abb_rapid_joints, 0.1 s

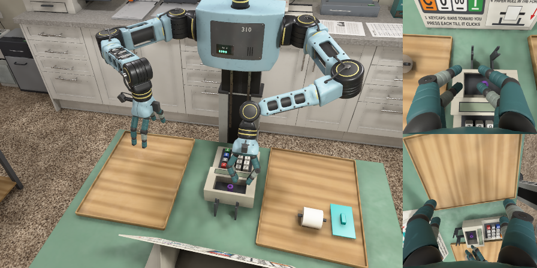R joints 88 50 -81 97 89 -97 -125, 497 -226 236, 0 0 -100, -99 13 0, 112, tips 19 -66 131, 19 66 131, -19 66 131, -19 -66 131. L joints 82 35 -103 107 -138 70 -3, 538 95 118, 57 1 -82, 2 -100 0, 27, tips 18 22 131, 19 -21 131, -19 -21 131, -19 21 131. Torso joints 797. Base. Camera 1225 159 909, -73 -20 -66, -24 97 -4
T_ROB_R: MoveAbsJ [87.5,49.8,-81.1,97.2,89.1,-97.2,-125.0], vmax, fine, tool0;
T_ROB_R: g_MoveTo 111.7;
T_ROB_R: Set_thumb [18.6,-65.9,130.7];
T_ROB_R: Set_index [18.6,66.1,130.9];
T_ROB_R: Set_middle [-18.6,65.9,131.2];
T_ROB_R: Set_ring [-18.6,-65.9,131.0];
T_ROB_L: MoveAbsJ [82.1,34.5,-103.5,107.3,-137.9,69.9,-2.7], vmax, fine, tool0;
T_ROB_L: g_MoveTo 26.9;
T_ROB_L: Set_thumb [18.3,21.8,131.0];
T_ROB_L: Set_index [18.6,-21.4,130.8];
T_ROB_L: Set_middle [-18.6,-21.3,131.2];
T_ROB_L: Set_ring [-18.6,21.2,131.3];
Set_torso [796.6];
Set_base [0.0,0.0,0.0];

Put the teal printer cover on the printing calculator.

T_ROB_R: Set_thumb [18.6,-65.8,130.7];
T_ROB_R: Set_index [18.6,66.0,130.9];
T_ROB_R: Set_middle [-18.6,65.8,131.3];
T_ROB_R: Set_ring [-18.6,-65.8,131.1];
T_ROB_L: MoveAbsJ [84.2,43.3,-102.3,107.9,-128.0,66.7,-13.4], vmax, fine, tool0;
T_ROB_L: g_MoveTo 27.7;
T_ROB_L: Set_thumb [18.3,21.5,130.6];
T_ROB_L: Set_index [18.6,-22.1,131.2];
T_ROB_L: Set_middle [-18.6,-22.0,131.4];
T_ROB_L: Set_ring [-18.6,21.9,131.5];
Set_base [0.1,0.1,0.0];
